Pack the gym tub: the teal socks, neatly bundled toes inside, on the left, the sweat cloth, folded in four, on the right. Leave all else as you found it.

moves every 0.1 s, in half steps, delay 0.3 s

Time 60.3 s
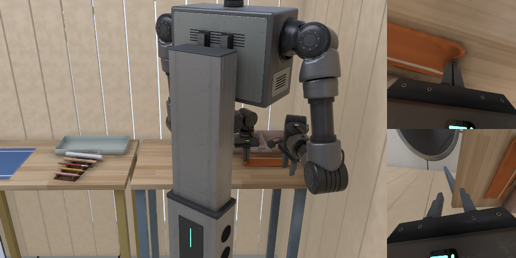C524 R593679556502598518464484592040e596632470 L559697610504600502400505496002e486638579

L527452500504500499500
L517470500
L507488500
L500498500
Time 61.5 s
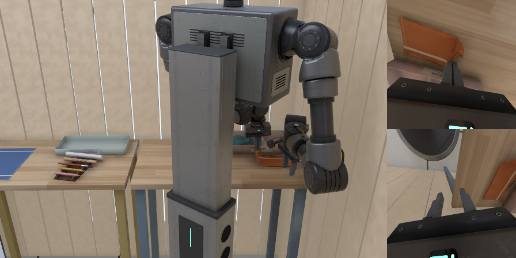C524 R593679556502598518464485592040e596632470 L574682611509599510400509496002e492637589

L578528502510500490500
L568540502508500491500
L556548501507500492500
L547546503505500494500e536486501
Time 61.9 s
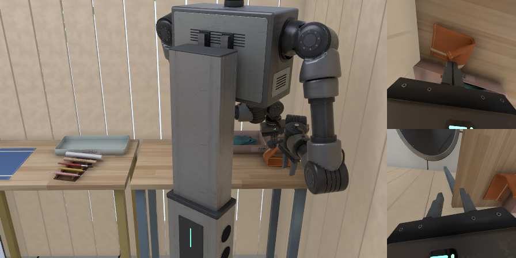C524 R593679556502598518464485592040e596632470 L593681612515597519401516498002e505633595

L528530501e522492506
L510512500500500497516
hold
hold
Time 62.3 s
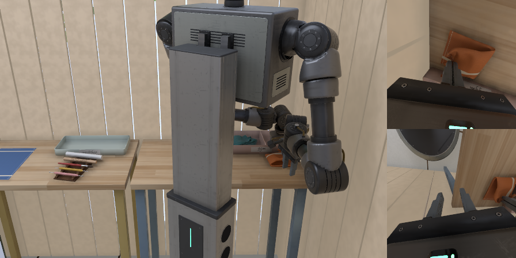C524 R594679556502598518464484592040e596632470 L604689612519595523402520498002e515630595

R500500500
hold
Le499498508
Le500496517
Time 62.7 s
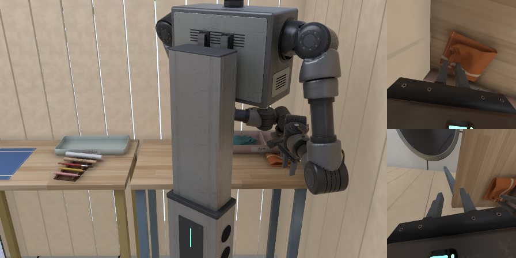C524 R593679556502598518464485592040e596633470 L604690612520595523402521498018e516630596

Le501494522
L501500502e503494520
L514492499e517490513
L530478500
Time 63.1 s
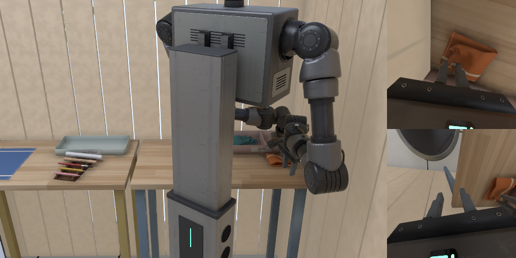C524 R593679556502598518464484592040e596632470 L604690612520595523402521498018e516629597

L517454500498502501500
L489440498498500504504
L446460495494500509500
L411498494490498517507
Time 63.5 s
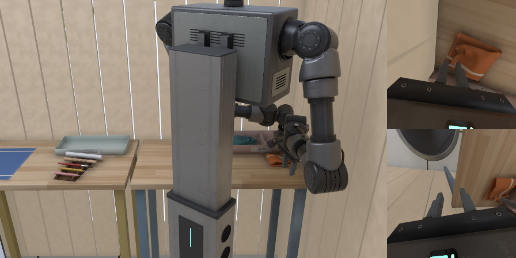C524 R593679556502598518464485592040e595632470 L608687612520595523402521499018e519627600

L392524492488498521500
L394528491488500521500
L428520493492500516500
L470510497
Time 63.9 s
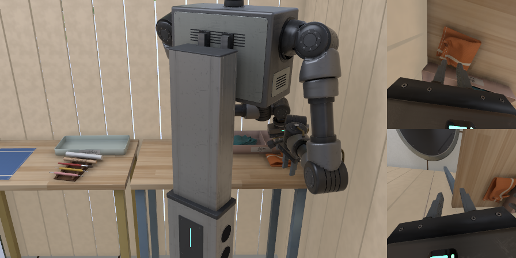C524 R593679556502598518464485592040e595632470 L596682611513597518401513497025e513630597

L494504499
hold
hold
L520508517500496500491
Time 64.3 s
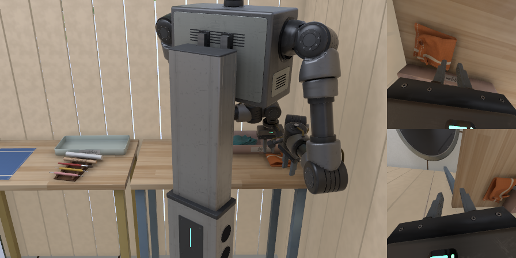C524 R593679556502598518464485592040e595632470 L584685610505599514400505497025e505634593

L541518532500494500488
L544528532500494500500
L531538522500496500500
L514544509
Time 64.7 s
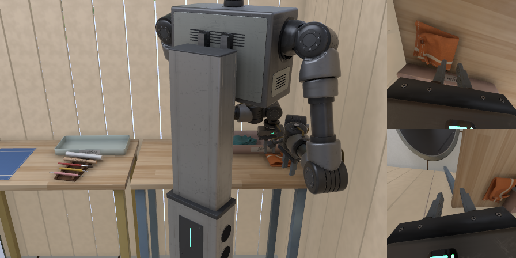C524 R593679556502598518464485592040e595632470 L586686612504599514400505495025e506633593

L504544502
L497528500
L500510500502500499513
L506502501
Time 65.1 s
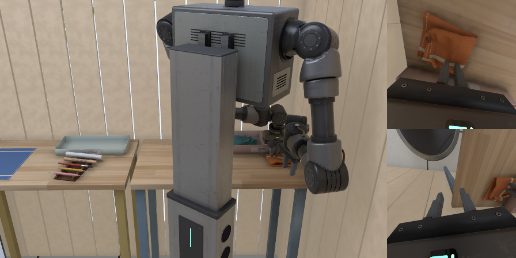C524 R594679556502598518464485592040e595632470 L592694616503599514400504493013e514630596

L513500501500500500527
L516500501
L514500502
L511500502500500500497
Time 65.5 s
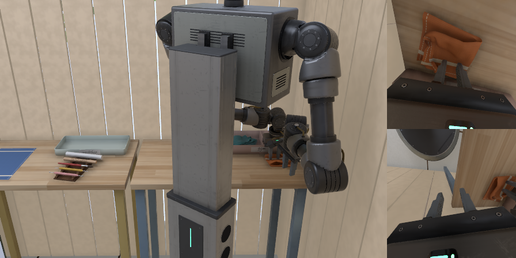C524 R593679556502598518464485592040e595632470 L593697616504599515400505493031e515630597

Le507496512
L502502499500500500513
L504500502
L511500502499500498529
